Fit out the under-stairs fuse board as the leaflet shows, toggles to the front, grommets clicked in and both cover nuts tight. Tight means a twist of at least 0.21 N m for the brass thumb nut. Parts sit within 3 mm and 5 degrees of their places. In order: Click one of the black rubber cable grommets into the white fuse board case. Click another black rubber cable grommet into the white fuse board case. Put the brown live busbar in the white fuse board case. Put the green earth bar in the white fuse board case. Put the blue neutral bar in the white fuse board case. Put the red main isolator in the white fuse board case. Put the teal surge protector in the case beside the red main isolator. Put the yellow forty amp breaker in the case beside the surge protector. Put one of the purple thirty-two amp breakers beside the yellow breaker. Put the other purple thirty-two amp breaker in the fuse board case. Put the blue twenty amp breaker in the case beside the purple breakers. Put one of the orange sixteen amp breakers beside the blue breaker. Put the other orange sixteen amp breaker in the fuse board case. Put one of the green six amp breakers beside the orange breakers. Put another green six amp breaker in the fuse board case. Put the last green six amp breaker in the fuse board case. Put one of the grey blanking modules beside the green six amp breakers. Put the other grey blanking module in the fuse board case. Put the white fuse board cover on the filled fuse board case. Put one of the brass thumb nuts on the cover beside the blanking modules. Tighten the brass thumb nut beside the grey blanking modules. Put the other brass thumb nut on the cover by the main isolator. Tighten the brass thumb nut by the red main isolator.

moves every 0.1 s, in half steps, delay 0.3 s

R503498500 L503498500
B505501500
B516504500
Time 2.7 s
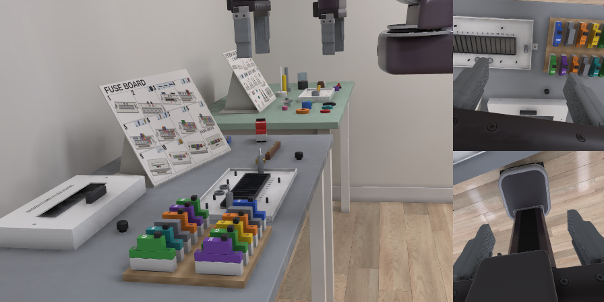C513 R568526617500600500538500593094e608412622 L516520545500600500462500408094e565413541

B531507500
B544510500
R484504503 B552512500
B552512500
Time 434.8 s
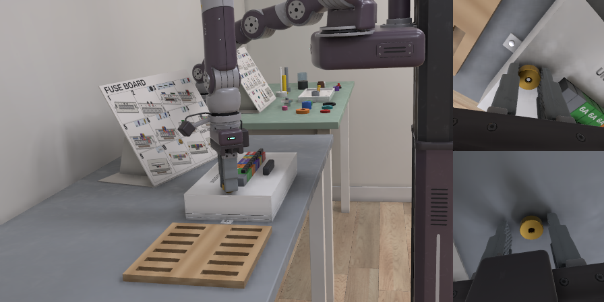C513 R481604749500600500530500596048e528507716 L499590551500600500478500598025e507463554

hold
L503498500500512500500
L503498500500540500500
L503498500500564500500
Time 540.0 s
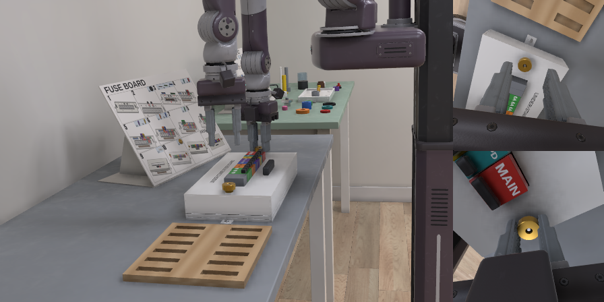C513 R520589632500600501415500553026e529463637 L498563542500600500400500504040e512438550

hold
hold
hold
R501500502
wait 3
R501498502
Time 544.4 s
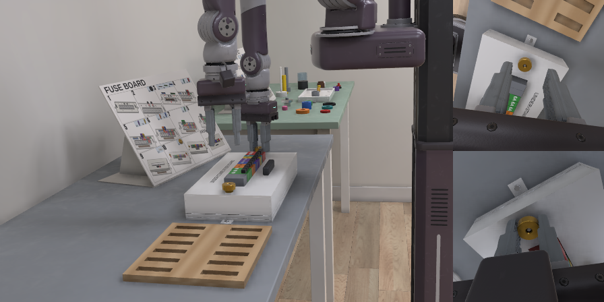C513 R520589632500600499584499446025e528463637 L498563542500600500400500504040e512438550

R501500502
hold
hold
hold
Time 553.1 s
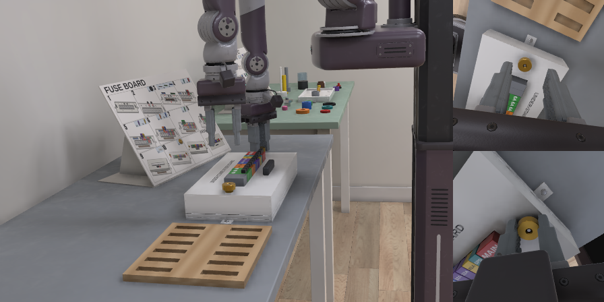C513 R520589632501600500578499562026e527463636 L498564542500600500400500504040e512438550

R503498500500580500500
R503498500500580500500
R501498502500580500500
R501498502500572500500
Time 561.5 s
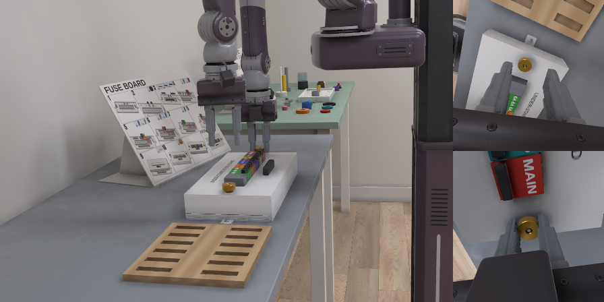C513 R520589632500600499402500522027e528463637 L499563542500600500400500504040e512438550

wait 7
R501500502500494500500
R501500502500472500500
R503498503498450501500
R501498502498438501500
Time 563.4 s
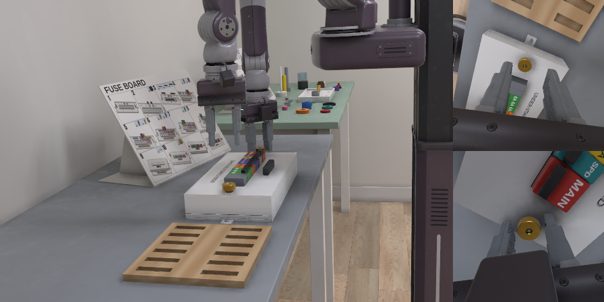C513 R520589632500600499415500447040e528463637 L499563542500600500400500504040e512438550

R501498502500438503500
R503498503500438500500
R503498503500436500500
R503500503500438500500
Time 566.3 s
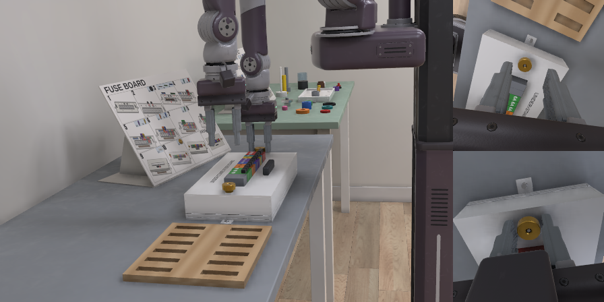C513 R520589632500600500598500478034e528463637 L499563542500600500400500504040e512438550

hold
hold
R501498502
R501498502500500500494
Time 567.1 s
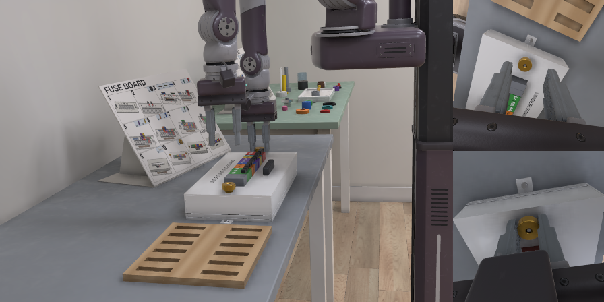C513 R520589632501600499598499478026e528463637 L499563542500600500400500504040e512438550

hold
hold
hold
hold
hold
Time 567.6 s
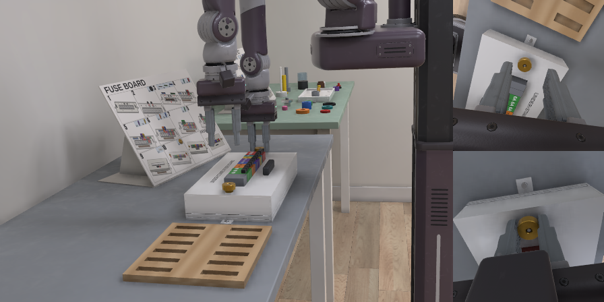C513 R520589632501600499598499478025e528463637 L498563542500600500400500504040e512438550

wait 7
R504498502500506500500
R504498502500536500500
R504498502500566500500
R504498502500580500500
R503498503500582500500
R503498503500582500500
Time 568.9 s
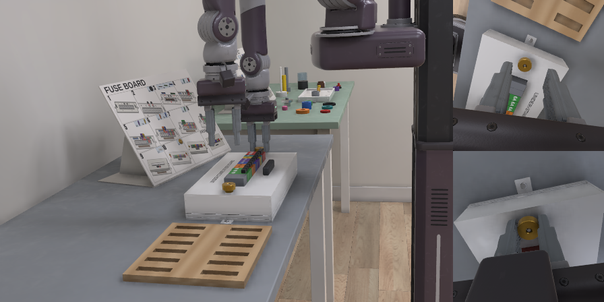C513 R520589632500600499592499462025e528463637 L498563542500600500400500504040e512438550

R504498502500582500500
R504498502500580500500
R504498502500580500500
R504498502500580500500
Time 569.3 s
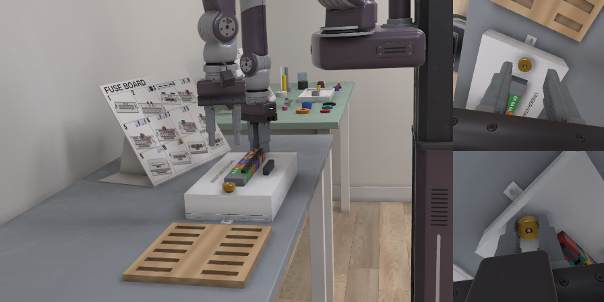C513 R520589632500600499560499420025e528463637 L499563542500600500400500504040e512438550

R504498502499580498500
R504498502499580498500
R504498502499580498500
R504498502500580500500
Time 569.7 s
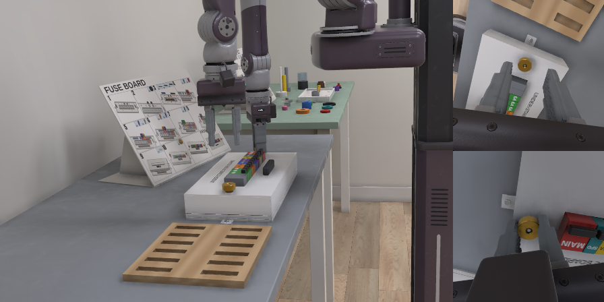C513 R520589632500600499505499400025e528463637 L498563542500600500400500504040e512438550

R504498502500582500500
R504498502499580498500
R504498502499580498500
R504498502499582498500
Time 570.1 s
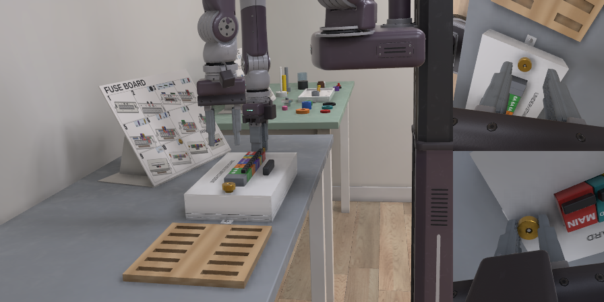C513 R520589632500600499442499419026e528463637 L499563542500600500400500504040e512438550

R504500502502578499500
R503500503500558500500
R503500503500538500494
R503498503500528500500
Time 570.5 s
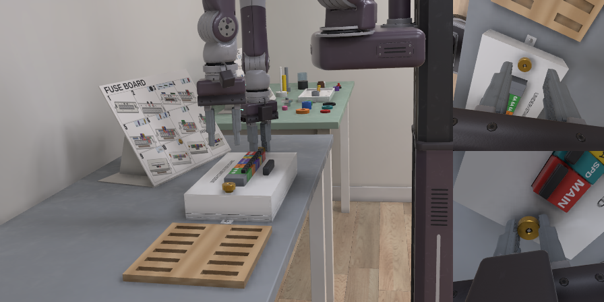C513 R520589632500600499409500458028e528463637 L498563542500600500400500504040e512438550

R504498502500526500500
R503498500500526500500
R503498500500526500504
R504500502500526500500
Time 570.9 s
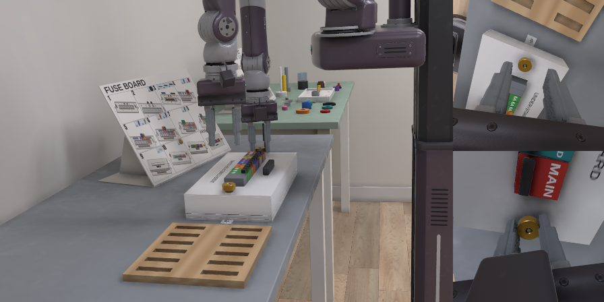C513 R520589632500600499400500493027e528463637 L499563542500600500400500504040e512438550

R503500503500528500500
R503500503500524500504
R503498503500516500500
hold
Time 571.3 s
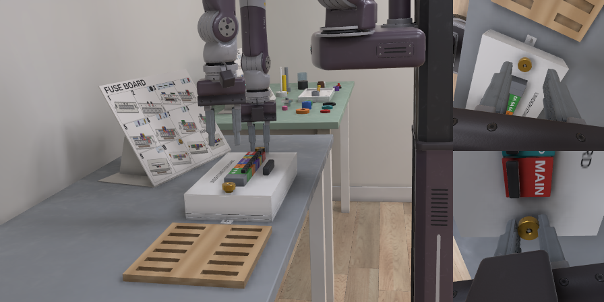C513 R520589632500600499401500510026e528463637 L499563542500600500400500504040e512438550

hold
R503498500500500500514
hold
hold
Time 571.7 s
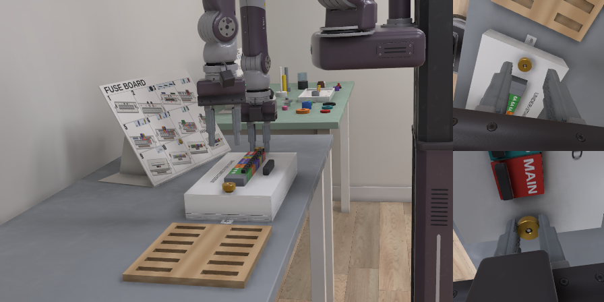C513 R520589632500600499402500521026e528463637 L499563542500600500400500504040e512438550

R503500503
hold
hold
hold
R504498502
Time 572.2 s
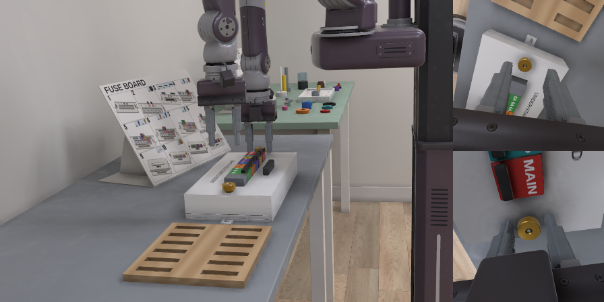C513 R520589632500600499402500521040e527463637 L499563542500600500400500504040e512438550

hold
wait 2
R501498502500494500500
R501498502500472500500
R504500502498450501500
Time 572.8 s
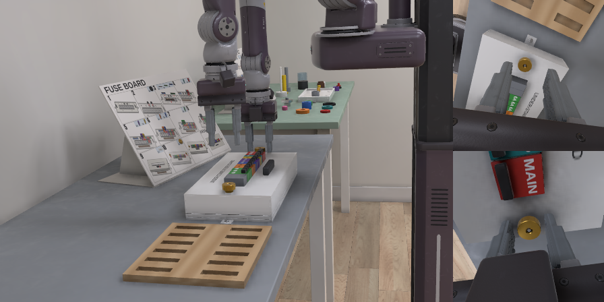C513 R520589632500600499402500521040e527463637 L499563542500600500400500504040e512438550

R504500502498438501500
R501498502501436502500
R501498502501436502500
R503498500500438500500
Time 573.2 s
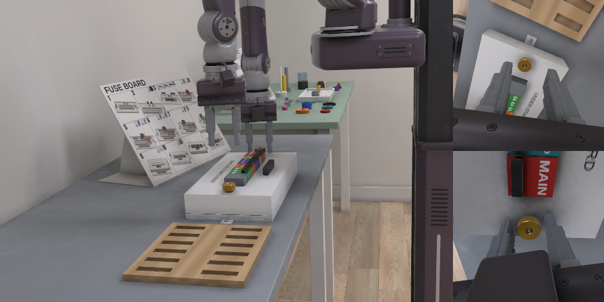C513 R520589632500600499400500491040e528463637 L498563542500600500400500504040e512438550

R504498502500438500500
R503500503498436501500
R501500502498436501500
R504498502500438500500
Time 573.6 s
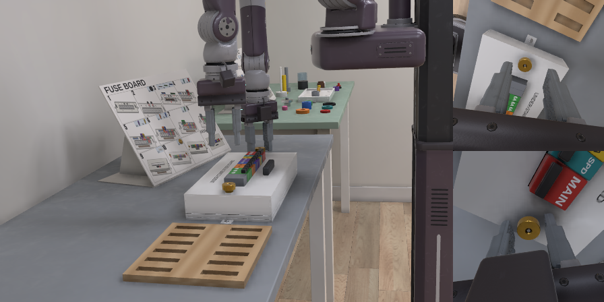C513 R520589632500600499415500447040e527463637 L499563542500600500400500504040e512438550

R503498500501438502500
R503500500501438502500
R503498500498438501500
R503498503498438501500
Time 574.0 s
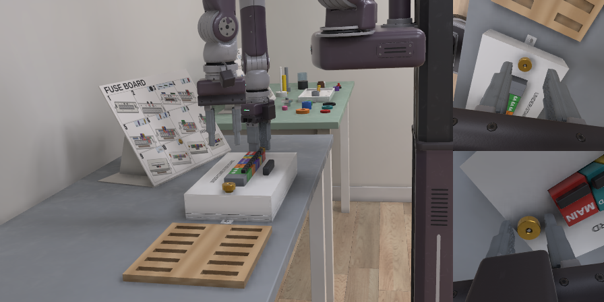C513 R520589632501600499444500417040e528463637 L499563542500600500400500504040e512438550

R503498503500438500500
R501498502500438500500
R501500502500438500500
R501500502498438501500
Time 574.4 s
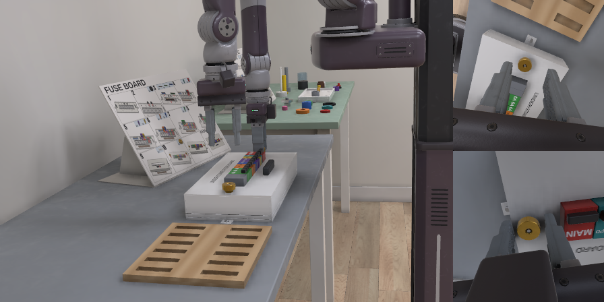C513 R520589632500600499492499400040e528463637 L499563542500600500400500504040e512438550

R504498502498438501500
R504498502500436500500
R503498500501438502500
R503500500501438502500
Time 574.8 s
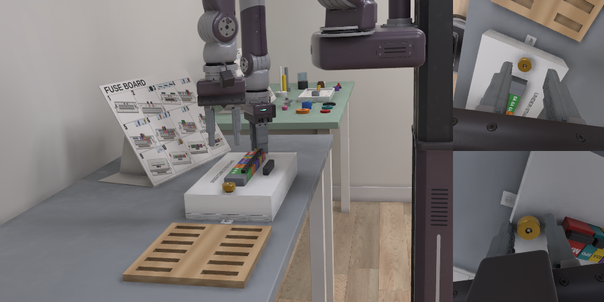C513 R520589632500600499538499407040e528463637 L498564542500600500400500504040e512438550

R501498502498438501500
R503498503498436501500
R503498503500438500500
R504500502500438500500
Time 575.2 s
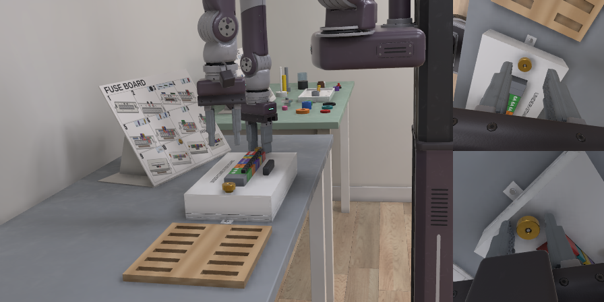C513 R520589632500600500571500430040e528463637 L498563542500600500400500504040e512438550

R504500502500444500500
R501498502500466500500
R503498503500488500500
hold
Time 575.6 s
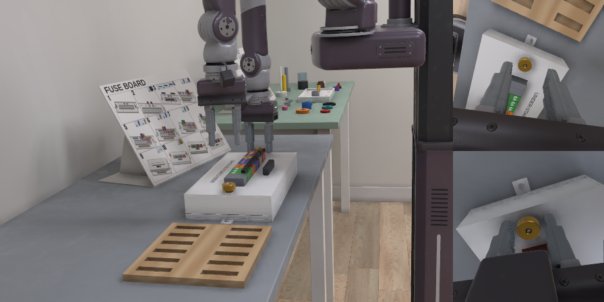C513 R520589632500600499595500469040e528463637 L499563542500600500400500504040e512438550

hold
hold
hold
hold
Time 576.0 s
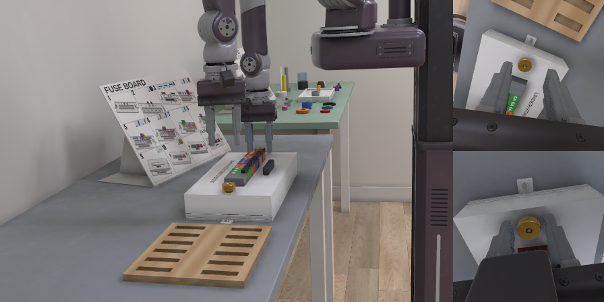C513 R520589632500600500598500479040e528463637 L499563542500600500400500504040e512438550

R504500502500500500494
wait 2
R503498500498500501494
hold
R503498503500500500494
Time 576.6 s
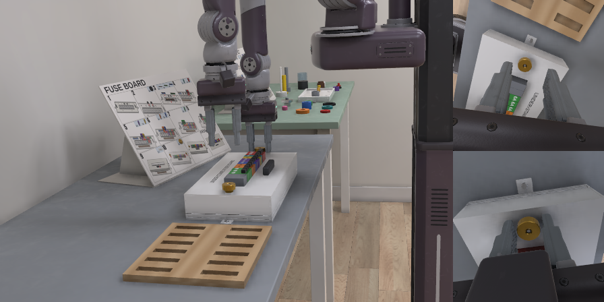C513 R520589632500600500598500479034e528463637 L499563542500600500400500504040e512438550

hold
hold
hold
R504498502500500500494
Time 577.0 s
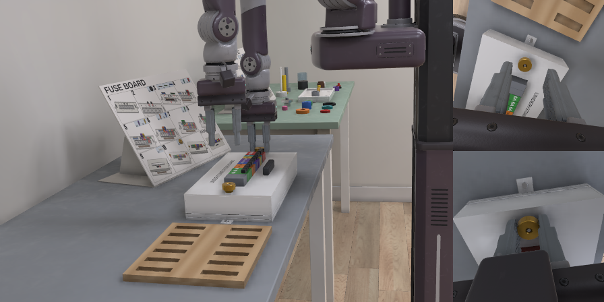C513 R520589632500600499598500479026e528463637 L498564542500600500400500504040e512438550

hold
hold
hold
hold
hold
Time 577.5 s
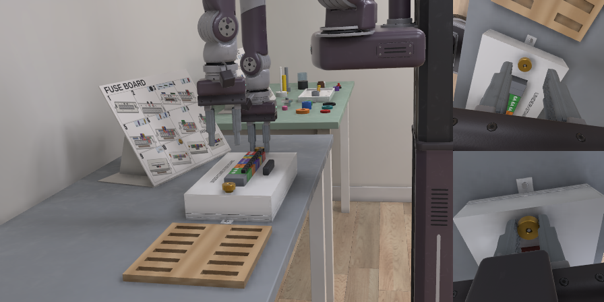C513 R520589632500600499598500479026e528463637 L498563542500600500400500504040e512438550

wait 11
R503498503500508500500
R503498503500538500500
R504498502500568500500
R503500500500576500504
R503500503500558500500
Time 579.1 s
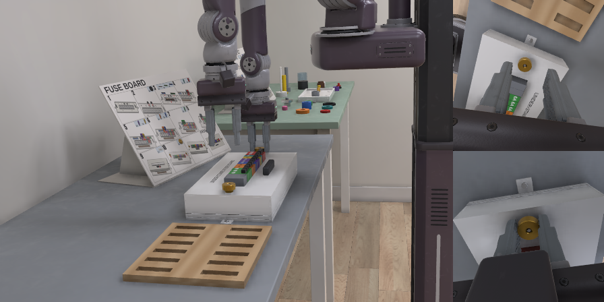C513 R520589632500600500597500475027e528463637 L499563542500600500400500504040e512438550

R503500503500538500500
R503500500500528500500
R503498500500528500500
R504498502500528500500
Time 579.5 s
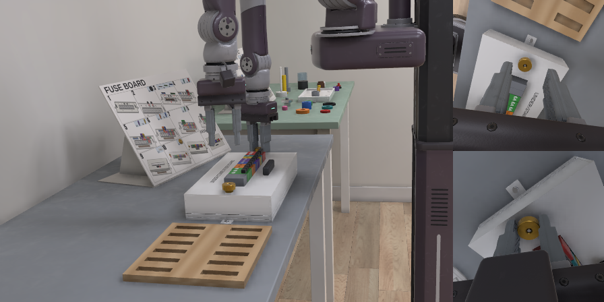C513 R520589632500600500575500434027e528463637 L499563542500600500400500504040e512438550

R504498502499526498504
R504500502500526500500
R504500502500528500500
R504500502500528500500
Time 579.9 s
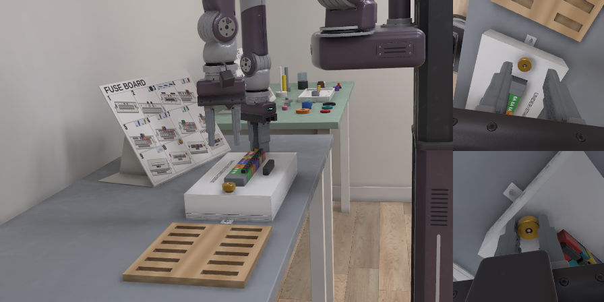C513 R520589632500600500560500420026e528463637 L498564542500600500400500504040e512438550

R501498502498528501500
R501498502498528501504
R501498502500528500500
R503498503500528500500
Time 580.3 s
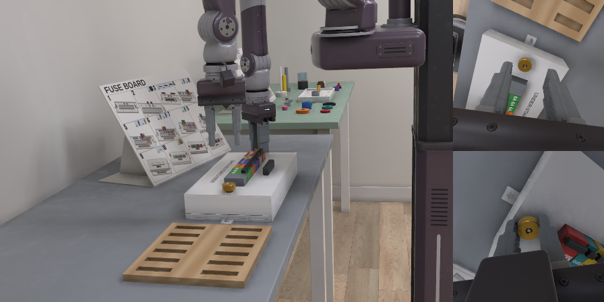C513 R520589632500600499542500409027e528463637 L498563542500600500400500504040e512438550

R503498503500528500500
R503498503500528500500
R504498502500528500500
R501498502500526500500
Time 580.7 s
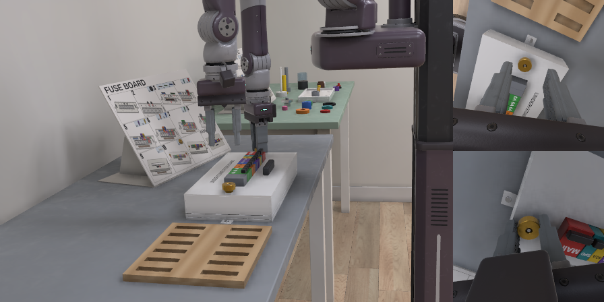C513 R520589632500600499525499403028e528463637 L498563542500600500400500504040e512438550

R501498502500532500500
R503500503500552500500
R504500502500570500500
R504498502500580500504
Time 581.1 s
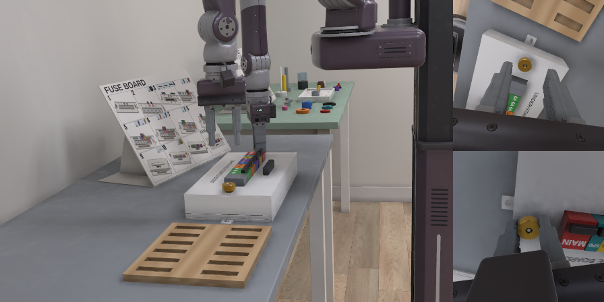C513 R520589632500600499505499400027e528463637 L499563542500600500400500504040e512438550

R504498502499582498500
R504498502500582500504
R504500502500582500500
R504500502500580500500
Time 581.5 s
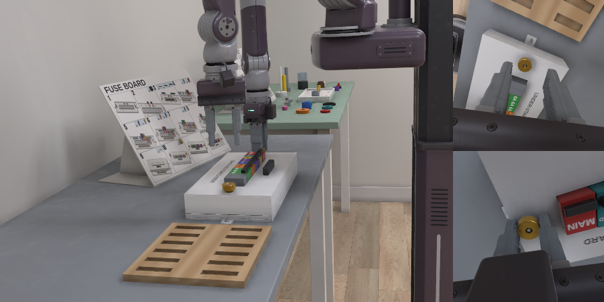C513 R520589632500600499449500414028e528463637 L499563542500600500400500504040e512438550

R501498502500580500504
R503498500500582500500
R503498500500582500504
R503498500499582498500
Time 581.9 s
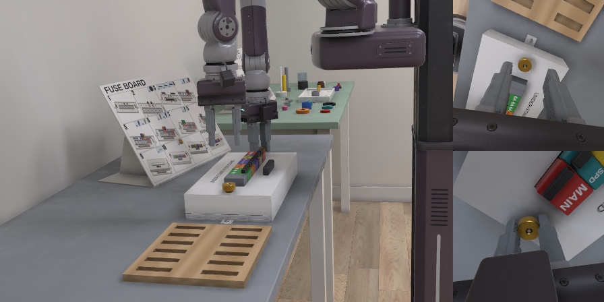C513 R520589632500600499413500451027e528463637 L499563542500600500400500504040e512438550

R503498503499574498500
R503500503500544500500
R503500503500514500504
hold
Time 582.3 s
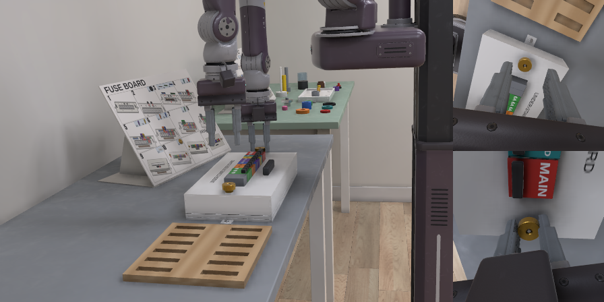C513 R520589632500600499400500509026e527463636 L498563542500600500400500504040e512438550

hold
hold
hold
R503498503500500500514
hold
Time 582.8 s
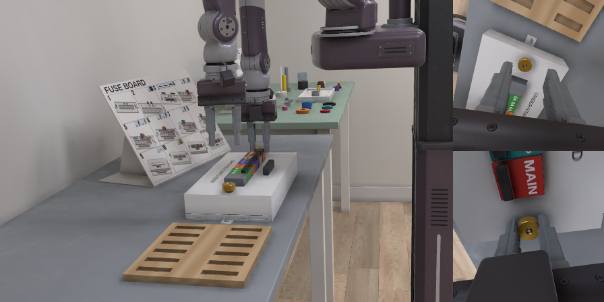C513 R520589632500600499402501521026e527463637 L499563542500600500400500504040e512438550

hold
R503500500
hold
hold
hold
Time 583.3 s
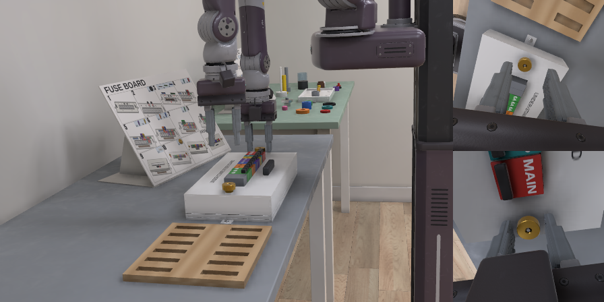C513 R520589632500600499402501521040e527463637 L498563542500600500400500504040e512438550

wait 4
R504498502500494500500
R504498502500472500500
R503498503498450501500
R503500503498438501500
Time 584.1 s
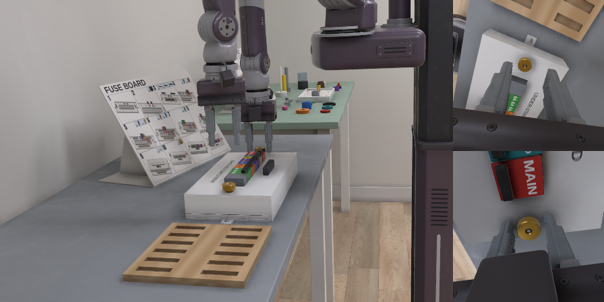C513 R520589632500600499402501521040e527463636 L499563542500600500400500504040e512438550

R504500502501436502500
R503498500501436502500
R503498500500436500500
R501498502500436500500
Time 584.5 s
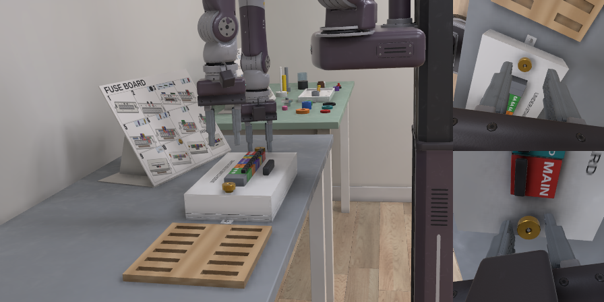C513 R520589632501600499401500484040e527463637 L499563542500600500400500504040e512438550

R503500503500438500500
R503498503498438501500
R504498502498438501500
R501498502500438503500
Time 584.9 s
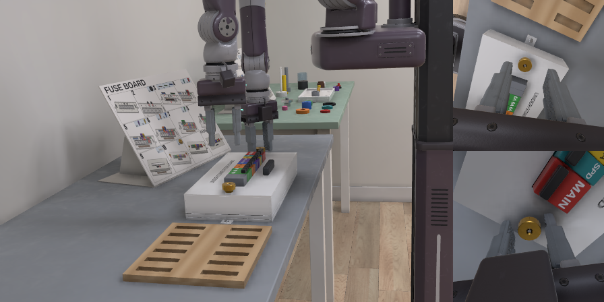C513 R520589632501600500419500441040e527463636 L499563542500600500400500504040e512438550

R501500502501438502500
R503498500500438500500
R503498500500438500500
R503500503500438500500
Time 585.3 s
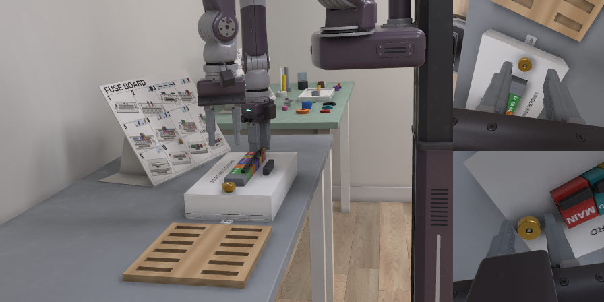C513 R520589632500600500454500411040e528463637 L499563542500600500400500504040e512438550

R503500503498436501500
R503498500498438501500
R503498500500438500500
R503498503500438500500
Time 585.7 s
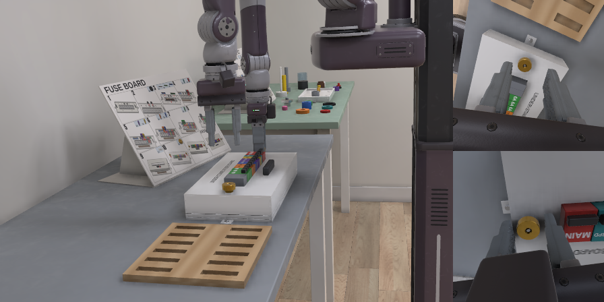C513 R520589632500600500493500400040e528463637 L498563542500600500400500504040e512438550

R503500503500438500500
R501498502500436503500
R504498502498436501500
R504498502498438501500
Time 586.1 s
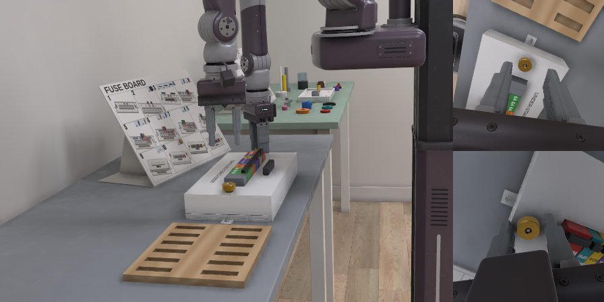C513 R520589632500600500538500408040e528463637 L499563542500600500400500504040e512438550

R503500503500438500500
R501498502501438502500
R501498502500438500500
R503500500500444500500
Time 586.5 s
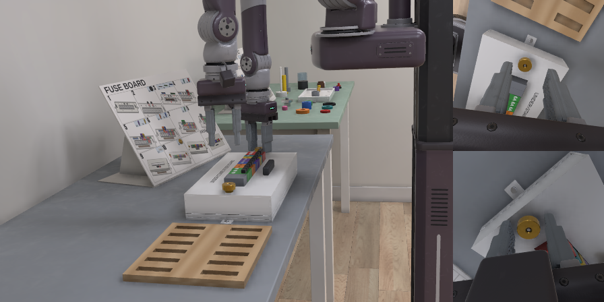C513 R520589632500600499576500435040e529463637 L499563542500600500400500504040e512438550

R504500502500466500500
hold
hold
hold
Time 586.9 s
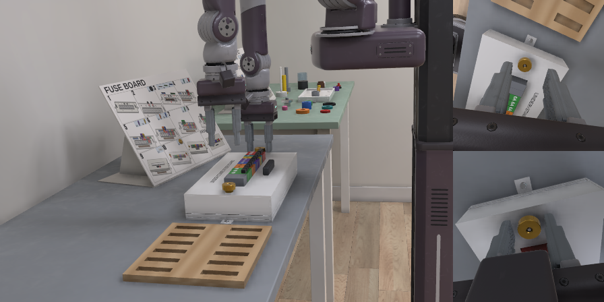C513 R520589632500600500597500474040e528463637 L498563542500600500400500504040e512438550

hold
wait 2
R504498502498500501494
hold
R503498503500500500494
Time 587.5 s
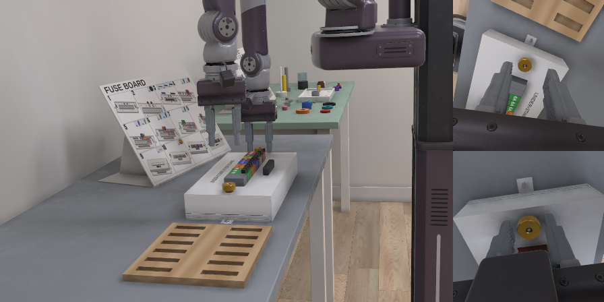C513 R520589632500600500598500479040e528463637 L499563542500600500400500504040e512438550

hold
R501500502500500500494
hold
R503500500500500500494
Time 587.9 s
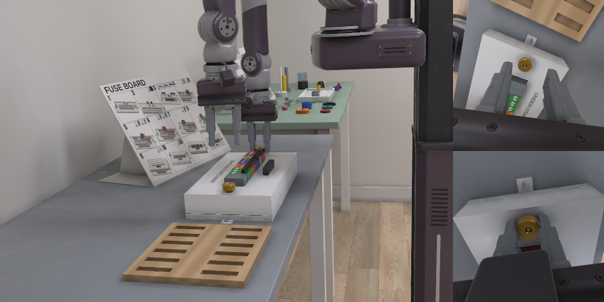C513 R520589632500600499598500479028e529463637 L499563542500600500400500504040e512438550

hold
hold
R504498502
hold
